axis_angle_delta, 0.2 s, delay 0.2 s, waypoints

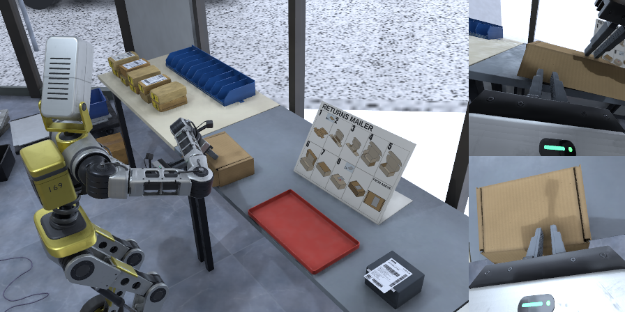R 522 -58 900, 57 0 -82, 0 -100 0, 16. L 444 51 842, 100 0 4, 0 -100 0, 16. Base. Camera -191 -1436 1948, 42 71 -57, 83 -55 -7

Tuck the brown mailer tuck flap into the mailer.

right position: 0.1 0.0 0.0
left position: 1.1 0.0 -0.7; rotation: 0.52 0.79 -0.32 0.2
base: 0.0 0.0 0.0
